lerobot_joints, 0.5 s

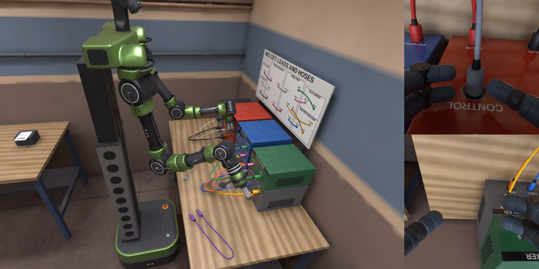R joints 34 7 119 -15 -84 -130, 496 -489 311, 36 7 -93, -18 98 0, 59, tips 0 -39 137, 12 38 138, -12 37 138. L joints -15 27 75 -41 -100 -83, 651 150 213, 15 -1 -99, 4 100 0, 29, tips 0 24 129, 12 -23 131, -12 -23 131. Torso joints 754. Base. Camera 144 -1079 1061, 20 80 -56, 98 -21 4
{"right_j1.pos": 33.7, "right_j2.pos": 7.2, "right_j3.pos": 118.9, "right_j4.pos": -15.4, "right_j5.pos": -84.0, "right_j6.pos": -130.1, "right_grip.pos": 47, "right_thumb_x.pos": 0.0, "right_thumb_y.pos": -38.8, "right_thumb_z.pos": 137.1, "right_index_x.pos": 11.5, "right_index_y.pos": 37.7, "right_index_z.pos": 138.2, "right_middle_x.pos": -11.5, "right_middle_y.pos": 37.5, "right_middle_z.pos": 138.4, "left_j1.pos": -14.6, "left_j2.pos": 27.3, "left_j3.pos": 74.8, "left_j4.pos": -41.5, "left_j5.pos": -100.3, "left_j6.pos": -82.9, "left_grip.pos": 23, "left_thumb_x.pos": 0.0, "left_thumb_y.pos": 23.6, "left_thumb_z.pos": 129.0, "left_index_x.pos": 11.5, "left_index_y.pos": -22.7, "left_index_z.pos": 130.7, "left_middle_x.pos": -11.5, "left_middle_y.pos": -23.0, "left_middle_z.pos": 130.6, "t1.pos": 754.1, "forward.pos": 0.0, "left.pos": 0.0, "turn_left.pos": 0.0}

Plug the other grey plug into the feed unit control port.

{"right_j1.pos": 33.7, "right_j2.pos": 7.2, "right_j3.pos": 118.8, "right_j4.pos": -15.5, "right_j5.pos": -83.9, "right_j6.pos": -130.1, "right_grip.pos": 47, "right_thumb_x.pos": 0.0, "right_thumb_y.pos": -38.7, "right_thumb_z.pos": 136.5, "right_index_x.pos": 11.5, "right_index_y.pos": 37.5, "right_index_z.pos": 138.2, "right_middle_x.pos": -11.5, "right_middle_y.pos": 37.4, "right_middle_z.pos": 137.8, "left_j1.pos": -22.3, "left_j2.pos": 14.5, "left_j3.pos": 97.0, "left_j4.pos": -40.4, "left_j5.pos": -97.6, "left_j6.pos": -94.5, "left_grip.pos": 24, "left_thumb_x.pos": 0.0, "left_thumb_y.pos": 24.6, "left_thumb_z.pos": 129.0, "left_index_x.pos": 11.5, "left_index_y.pos": -23.3, "left_index_z.pos": 130.6, "left_middle_x.pos": -11.5, "left_middle_y.pos": -23.1, "left_middle_z.pos": 130.5, "t1.pos": 754.1, "forward.pos": 0.0, "left.pos": 0.0, "turn_left.pos": 0.0}
